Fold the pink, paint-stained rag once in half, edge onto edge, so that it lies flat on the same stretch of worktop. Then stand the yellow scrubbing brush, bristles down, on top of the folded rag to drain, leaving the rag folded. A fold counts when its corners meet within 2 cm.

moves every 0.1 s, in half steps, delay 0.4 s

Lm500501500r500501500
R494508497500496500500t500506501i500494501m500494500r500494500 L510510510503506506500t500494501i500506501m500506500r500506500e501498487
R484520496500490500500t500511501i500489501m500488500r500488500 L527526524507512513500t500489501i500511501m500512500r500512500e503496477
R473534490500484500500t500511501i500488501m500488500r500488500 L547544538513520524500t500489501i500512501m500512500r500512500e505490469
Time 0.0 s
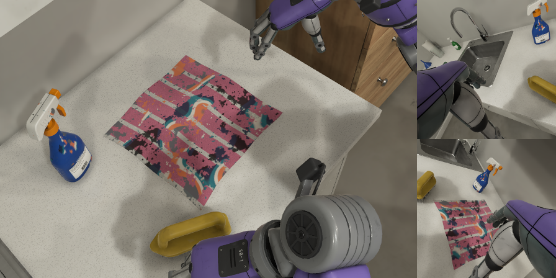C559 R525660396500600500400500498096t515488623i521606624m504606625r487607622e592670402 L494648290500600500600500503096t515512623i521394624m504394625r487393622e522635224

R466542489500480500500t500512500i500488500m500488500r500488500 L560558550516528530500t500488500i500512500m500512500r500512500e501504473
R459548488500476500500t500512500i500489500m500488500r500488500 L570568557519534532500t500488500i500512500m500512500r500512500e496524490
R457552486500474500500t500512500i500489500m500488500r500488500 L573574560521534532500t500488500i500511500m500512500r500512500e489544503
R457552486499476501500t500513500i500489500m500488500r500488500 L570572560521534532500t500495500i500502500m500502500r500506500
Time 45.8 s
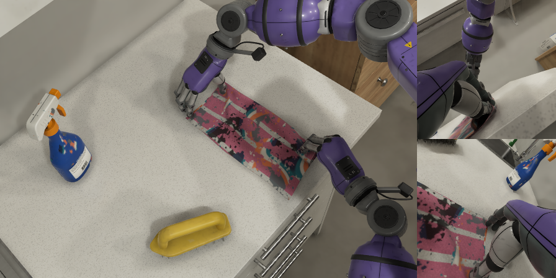C559 R480715410498600505417501444078t515502626i521596626m504595625r487594622e566652398 L540713375459564565534577446000t514458624i521451625m503452626r488453622e554714257

Rt500495499i500499499m500499500r500495500
Rm500498500r500494500
hold
Rm500498500r500497500
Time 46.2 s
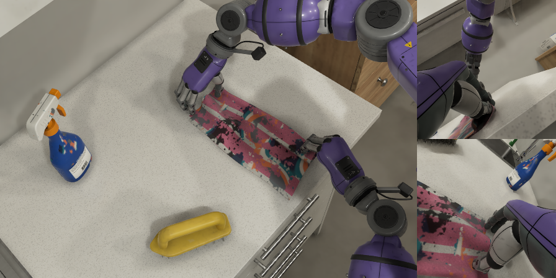C559 R480715410498600505417501444062t516513626i521590626m504590625r487591622e566652398 L540713375459564565534577446000t514458624i521451625m503452626r488453622e554714257

R501508501t499496500i500501500m500501500r500502500
R500508500t499489500i500506500m500507500r500510500
R497506497t499485500i500510500m500511500r500514500
R494506494t500486499i501510500m500510500r500513500
R493506493t500490499i501508500
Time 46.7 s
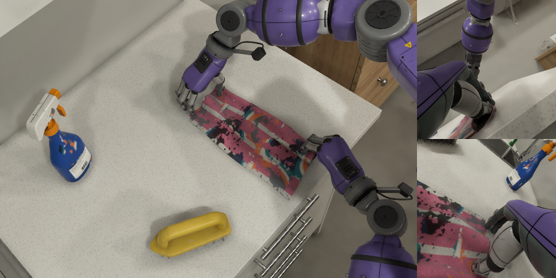C559 R480715410498600505417501444065t516510625i521590626m504589625r487585622e566652398 L540713375459564565534577446000t514458624i521451625m503452626r488453622e554714257

R491506492t501494499m500504500
R490506490t500498500
R490506490t500502501m500503500
R491506492t500502500m500501500
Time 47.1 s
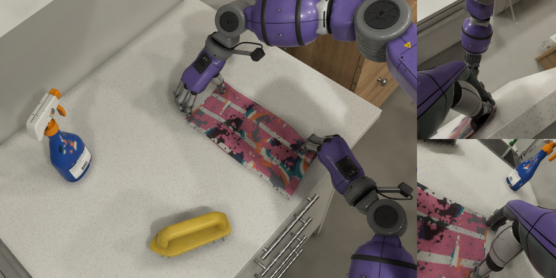C559 R479715410498600505417501444088t515496625i521599626m504597625r487598622e565652398 L540713375459564565534577446000t514458624i521451625m503452626r488453622e554714257

R494506494t500510502i500493501m500496500r500494499
R496506496t500518503i499488502m500493500
Rt500518503i499488502
Rt500511502i500493501r500498500
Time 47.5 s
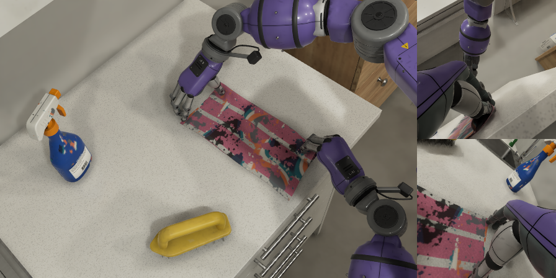C559 R478715408498600505417501444095t515491624i521602625m504600625r487601622e564652397 L540713375459564565534577446000t514458624i521451625m503452626r488453622e554714257

R500508500t500502500i500498500r500498500
Rt500497499i500501499r500497500
Rt500496499i500502499m500501500
Rt500495499
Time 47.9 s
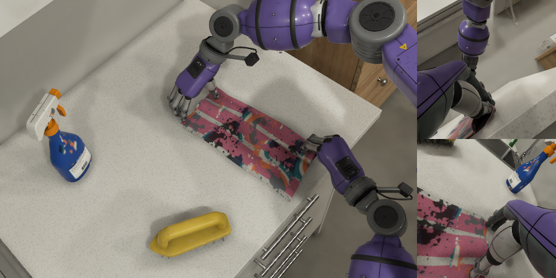C559 R476715407498600505417501444077t515503627i521594627m504594625r487595621e563651397 L540713375459564565534577446000t514458624i521451625m503452626r488453622e554714257

Rm501500500r500498500
Rt500497499
Rt500498499i501501500
Rt500498499
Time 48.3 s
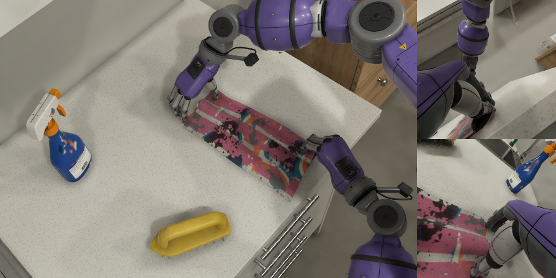C559 R476715407498600505417501444076t515503626i520593626m504593625r487592621e563651397 L540713375459564565534577446000t514458624i521451625m503452626r488453622e554714257

Rm499500500
Ri500501500
Rt500498500i500503500m499502500r500503501
Rt500494499i500508499m500508500r500508501
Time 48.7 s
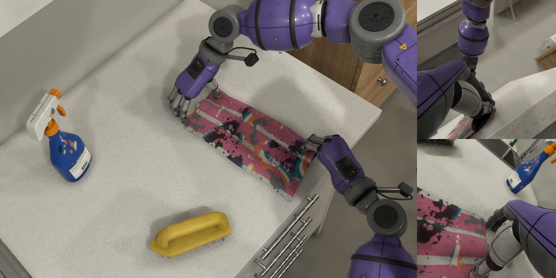C559 R476715407498600505417501444080t515499625i520594626m505594625r488590621e563651397 L540713375459564565534577446000t514458624i521451625m503452626r488453622e554714257

Rt500492498i500508499m500512500r500512500
Rt500492498i500509498m500511500r500510500
Rt500495499i500507498m500509500r500509499
Rt500498500m500507500
R500504500r500503500
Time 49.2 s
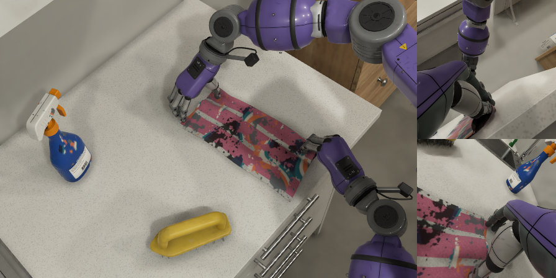C559 R476715407498600505417501444087t515495624i521598626m504596625r487594622e563652397 L540713375459564565534577446000t514458624i521451625m503452626r488453622e554714257

Ri500499500
Ri500498501
Rm501501500
hold
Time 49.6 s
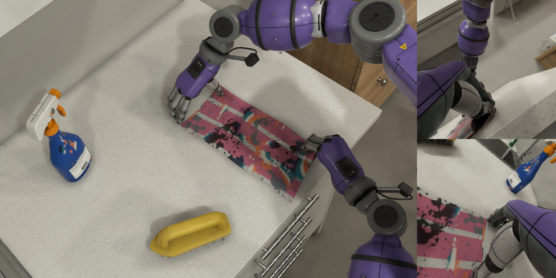C559 R476715407498600505417501444096t515487623i521607623m504607625r487606621e563652397 L540713375459564565534577446000t514458624i521451625m503452626r488453622e554714257

R500504497m501500499
hold
R500504497499498499500m500499500
R499502499
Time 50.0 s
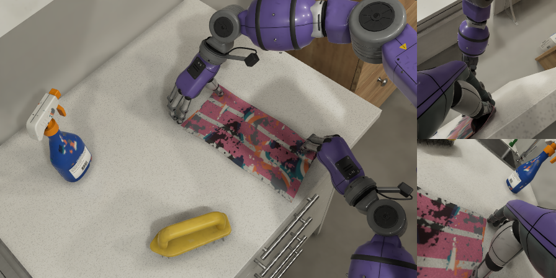C559 R476715407498600505417501444096t515488623i521606624m504609625r487607622e563652397 L540713375459564565534577446000t514458624i521451625m503452626r488453622e554714257

R499502499m500498501
hold
Rm501498501
hold
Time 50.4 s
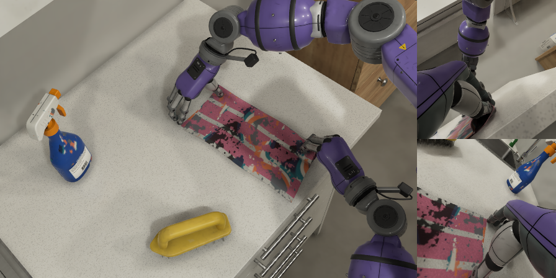C559 R476716406498600504418500443096t515488623i521606624m504609624r487607622e563652397 L540713375459564565534577446000t514458624i521451625m503452626r488453622e554714257

hold
R500498500m501498500 Lt507460476
R500490500501500499500 Lt505470484i498517491m502507494r500497500
R500478500m501498500 Lt502491495i499501498m501496498r500492500
R500470500m499500500 Lt501507500i500488501m500488500r500488500
R500464500 Lt502510501i500487501m501489500r500491500
R500462500 Lt502512501i500489500m501490500r500493500
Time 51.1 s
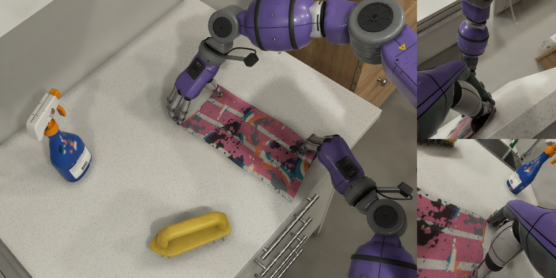C559 R476715406498600504418501443096t515488623i521606624m504606625r487607622e563652397 L540713375459564565534577446000t514458624i521451625m503452626r488453622e554714257

R499460499 Lt501507501i500496500m501496500r500496500
R499462499 Lt500502500i500501499m500499500
R500464500 Lt500499500m500502500
R500470500
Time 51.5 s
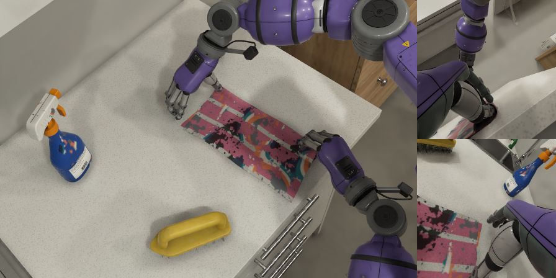C559 R476709406498600505418501443096t515488623i521606624m504606625r487607622e563650397 L540713375459564565534577446009t515464624i521439626m504440625r488442622e554714257

R500478500 Lm500501500
R500484500
R500490500
hold
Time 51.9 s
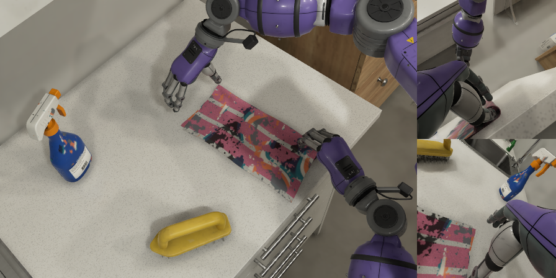C559 R476701406498600504418501443096t515488623i521606624m504606625r487607622e564647397 L540713375459564565534577446014t515468624i521439625m504439625r488439622e554714257

hold
hold
R500498477500490500500t500505501i500495501m500494500r500494500 L508498491t500506500i500494500m500494500r500494500e511510494
R498492451500478500500t500511501i500489501m500489500r500489500 L521494481t500511500i500489500m500489500r500490500e524522487
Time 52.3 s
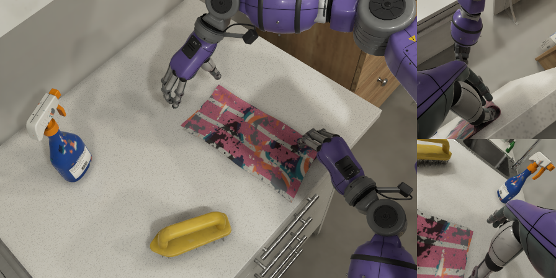C559 R476698406498600505418501443096t515488623i521606624m504606625r487607622e564646397 L540713375459564565534577446013t515467624i521439625m504439625r488439622e554714257

R497486421499464499500t500512501i500488501m500488500r500489500 L534490469r500490500e524526479
R496484401499454499500t500513500i500488500m500488500r500489500 L541488459t500507500e529530473
R498484388499450499500t500503500i501500500m500499500 L532490447500498500500t500505500e535534462
R499482387499448499500t500513500i500494500m500496500r500493500 L517492440501496501500t500502500
R498482388497448497500t500504500i500498500r500499500 L498494436503494503500
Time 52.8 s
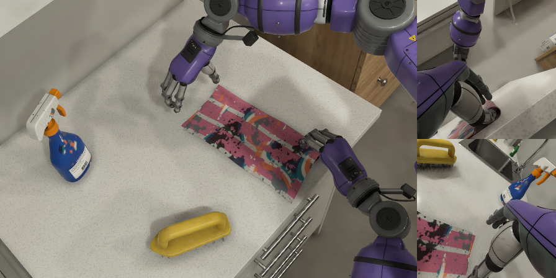C559 R476698402498600504422501437093t515493624i521600625m504600625r487601622e564646397 L542712373459564565534577446023t515471624i521434625m504434625r488434622e556716256

R496484387499448496500t500505500m500495500r500496500 L488496435503494503500
R495484388497450497500i500497500m500495500 L483496435503492503500t500499500
R498482388499450499500t500515499i500492500 L484496436503492503500e498506445
R499482390499448499500t499500500i500499500m500498500 L487496436504492501500e497504443
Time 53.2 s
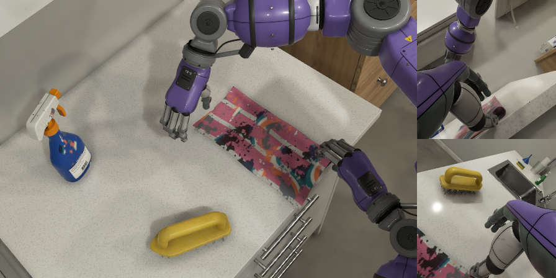C559 R476694380497600503447501415074t515504624i521592626m504592625r487590622e560643394 L548710363458563565534577447036t515479624i521428625m504428625r488428622e562722248

R498482388499448499500i500499500 L485496435504494501500e500504441
R496484387497448497500i500502500 L484496434503494503500e505504441
R498484391497450497500t500496500 L484496436503494503500e507500439
R498498419500464497500 L487496448501494501500e507498450
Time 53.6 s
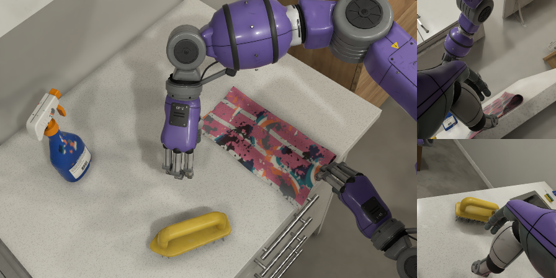C559 R476691357498600501481501402060t515511624i521586626m504586625r488586622e550640388 L545709350453561564535579450035t515478624i521428625m504428625r488428622e563725237

R498512448499476499500 L488498458501494501500e507498459
R500524477 L493500470501496501500
R500526492500496500500 L496500482
R500516500 L499498490
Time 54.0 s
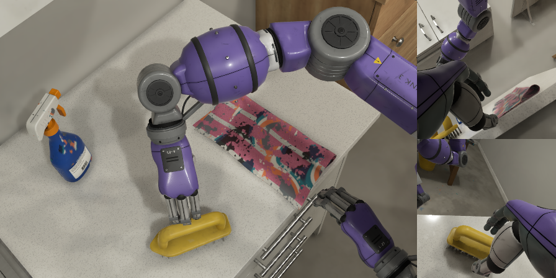C559 R476687334500600500518500402062t514509624i521585626m504586625r488586622e538638376 L542708336450559563536581454035t515478624i521428625m504428625r488428622e563725224

L499500496500498500500
hold
R500500500
R500502500t500503500i500498500m500497500r500497500
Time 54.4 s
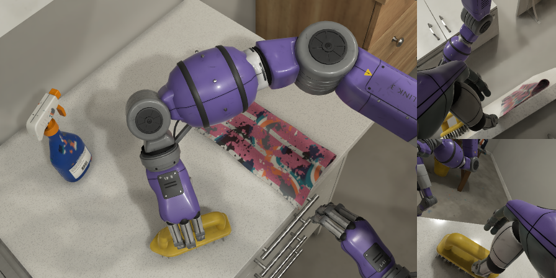C559 R476691327500600500529500404062t515508624i521585626m504586625r488586622e534639371 L541707330448558563537582455035t515478624i521428625m504428625r488428622e565725217

R499514499t500505500i500496500m500495500r500495500
R499526499i500496500m500495500
R499534499t500504500i500495500m500495500r500495500
R500532500t500504500i500495500m500495500r500495500
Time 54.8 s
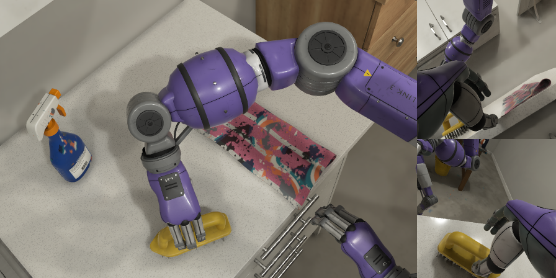C559 R476691327500600500529500404062t515508624i521585626m504586625r488586622e534639371 L541707329447558562537582456035t515478624i521428625m504428625r488428622e565725217

R500526500t500504500i500495500m500495500r500495500
R500516500t500504500i500495500m500495500r500495500
R500508500t500504500i500494500m500495500r500495500
Rt500504500i500494500m500495500r500494500
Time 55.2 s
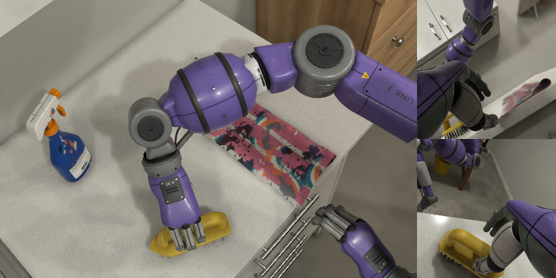C559 R475696327500600500529500404053t515513624i521581626m504581625r488581622e533641371 L541707329447558562537582456035t515478624i521428625m504428625r488428622e565725217

Rt500504500i500494500m500495500r500494500
Rt500504500i500494500m500495500r500494500
Rt500505500i500494500m500495500r500494500
Rt500505500i500494500m500495500r500494500
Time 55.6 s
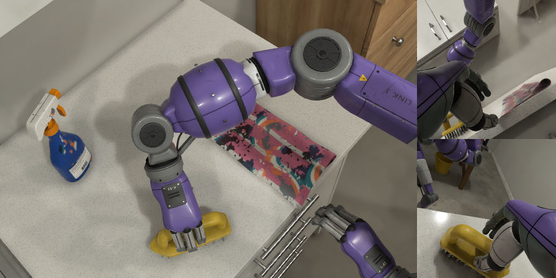C559 R475700327500600500529500404042t515518624i521574626m504574625r488575622e533643372 L541707329447558562537582456035t515478624i521428625m504428625r488428622e565725217

Rt500505500i500494500m500495500r500494500
Rt500505500i500493500m500495500r500494500
Rt500501500i500498500m500495500r500497500
Ri500499499m500495500r500500499
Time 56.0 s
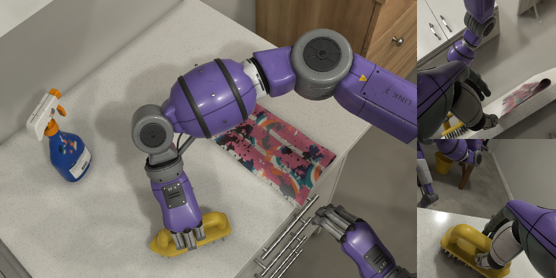C559 R476700327500600500529500404030t515522625i521567626m504568625r488567622e533643372 L541707329447558562537582456035t515478624i521428625m504428625r488428622e565725217

R500502500t500504499i500496499m500499500r500498499
Rt500511498i500492498m500499499
Rt501518496i500489497m500497498
Rt501522494i499488496m500495498r500498499
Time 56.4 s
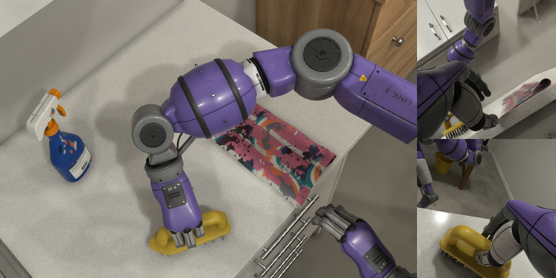C559 R476700327500600500529500404023t515524625i521562626m504563626r487562622e533643372 L541707329447558562537582456035t515478624i521428625m504428625r488428622e565725217

Rr500497499
Ri499488496
R500496500t501519495m501495498
R500482500i500487496
R501464501
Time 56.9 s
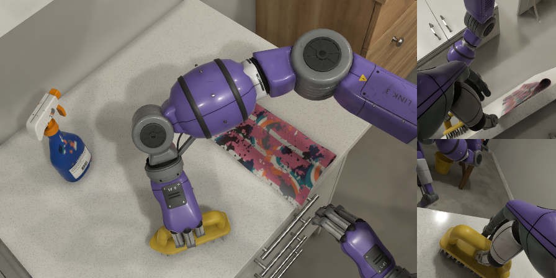C559 R475700327500600500529500404020t515526625i521561626m504561625r487561622e533643372 L541707329447558562537582456035t515478624i521428625m504428625r488428622e565725217

R507448507
R514444520499502501500
R529458537500520500500
R540476553500538500500
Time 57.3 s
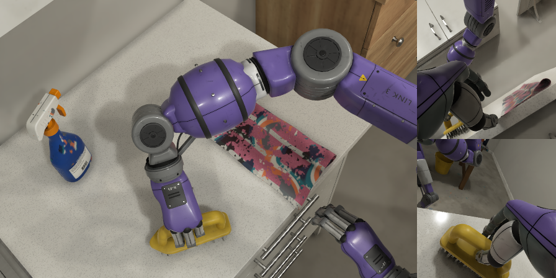C559 R476699327500600500529500404020t515526625i521561626m504561625r487561622e533643372 L541708329447558562537582456035t515478624i521428625m504428625r488428622e565725217

R554492567500548500500
R561496577499550499500
R566498582499550499500
R563498582500548500500
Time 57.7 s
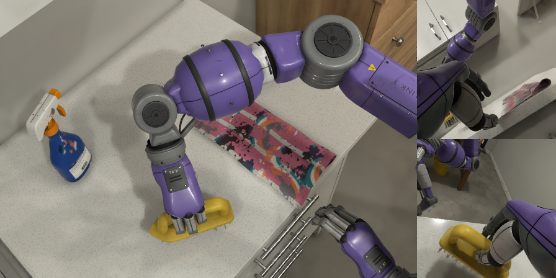C559 R478689331500600500524500403020t515526625i522560626m504561625r487561622e538638376 L540707329447558562537582456035t515478624i521428625m504428625r488428622e565725217

R563500582500548500500
R566500584499550499500
R567500583499550499500
R563498579501548499500
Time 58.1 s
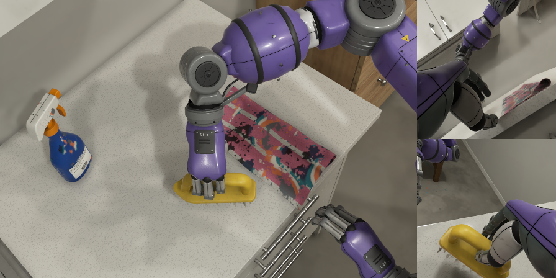C559 R490688346500600500489500401020t515526625i522560626m504561625r487561622e558640393 L541707329447558562537582456035t515478624i521428625m504428625r488428622e565725217

R554504570501546499500
R546514559501542499500
R531532539499526499500e552538498
R519544524500510500500
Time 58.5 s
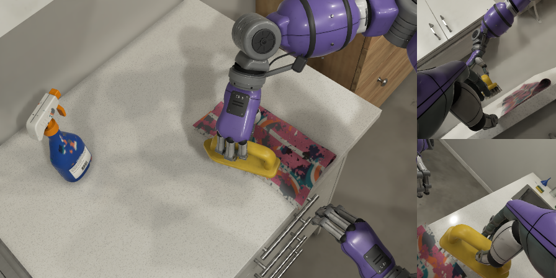C559 R503688363500600499455499410020t515526625i522560626m504561625r487561622e582650403 L541707329447558562537582456035t515478624i521428625m504428625r488428622e565725217

R509546511
R501534504
R500522500
R499512499
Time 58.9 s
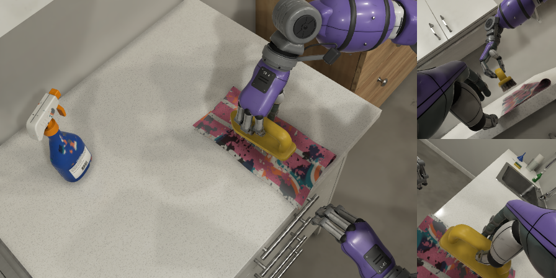C559 R512691376499600499432499426020t515526625i522560626m504561625r487561622e597662404 L541708329447558562537582456035t515478624i521428625m504428625r488428622e565725217

R500506500
R500502500
hold
hold
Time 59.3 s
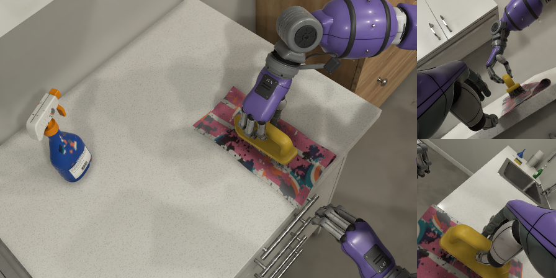C559 R513699377500600499432499427020t515526625i522560626m504561625r487561622e600664403 L541707329447558562537582456035t515478624i521428625m504428625r488428622e565725217

hold
Rt500520494m500496498r501496499
R499502501
hold
R496500504
R492500509
R487502513
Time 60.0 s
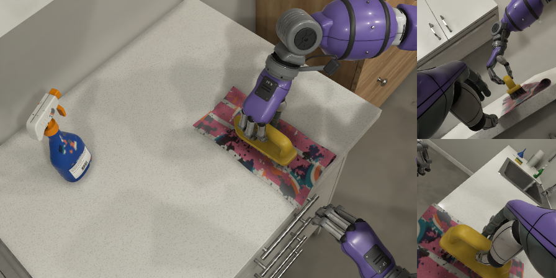C559 R513700377500600500432499427020t515526625i522560626m504561625r487561621e600664403 L541707329447558562537582456035t515478624i521428625m504428625r488428622e565725217

R485502516
R485500516
R486502514
R487502513
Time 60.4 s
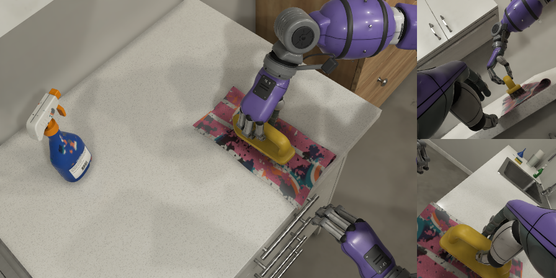C559 R512700378500600500432499427020t516526625i522560626m504561625r488561622e599663404 L541707329447558562537582456035t515478624i521428625m504428625r488428622e565725217

R490500510
R493500507
hold
hold
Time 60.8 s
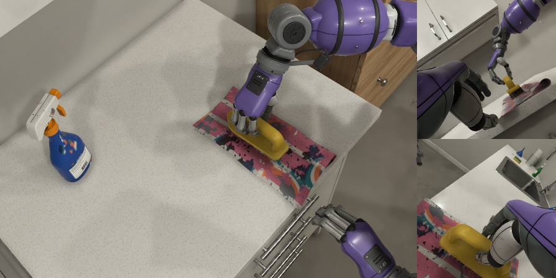C559 R509700381500600499432499427019t516526625i522560626m504561625r488561622e596661404 L541707329447558562537582456035t515478624i521428625m504428625r488428622e565725217

hold
R500502500t500510498i499494498m500498499r500498499 L503494523499504499500
Rt500501500i500499500m500499500r500499500 L505490547494508497500
Rt500499500i500501500m500501500r500501500 L506486571493512496500e462486570
Rt500499500i500502500m500502500r500502500 L508484583491514494500e458478582
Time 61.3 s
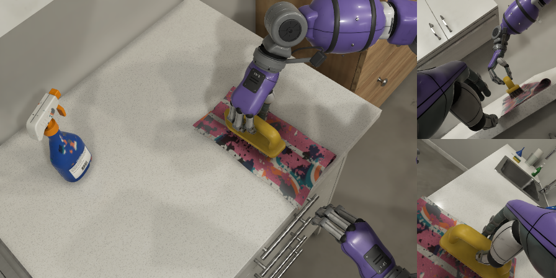C559 R508700382500600500432499427020t516526625i522560626m504561625r488561622e595660404 L541707329447558562537582456035t515478624i521428625m504428625r488428622e565725217

R500500500t500498500i500502500m500503500r500503500 L508482589491514494500e461474588
Rt500498500i500503500m500503500r500504500 L508480589490514493500e467470588
R500496500t500493499i500511499m500509500r500510500 L508480592490514493500e468464587
R500494500t500489499i500516499m500514500r500515500 L506484588493514493500e474462581
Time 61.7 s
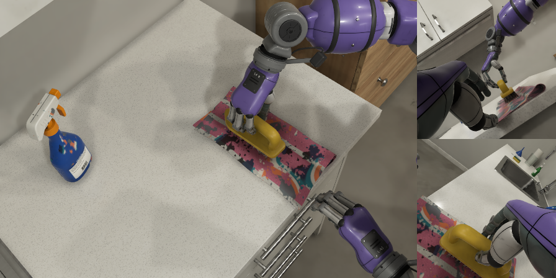C559 R508700382499600500432499427022t516524625i522561626m504561625r488561622e595660404 L541706337451560563536580452035t515478624i521428625m504428625r488428622e561724225

R500492500t500485499i500518499m500518500r500514500 L501496585494510494500
R499490501i499514500m500514500r500514500 L494510578497506497500
R486486514t499495500r500509500 L492524557
R472484529 L495536531
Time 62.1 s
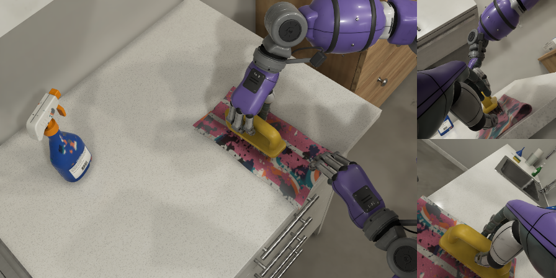C559 R508700382500600500432500427029t516522625i522565626m504566625r488566622e595660404 L543703356460567563535574443035t515478624i521428625m504428625r488428622e553718243

R455490546i500501500 L500534511
R445496558m500501500 L501526504
R441502566501500499500 L501516501
R441510566 L501512501
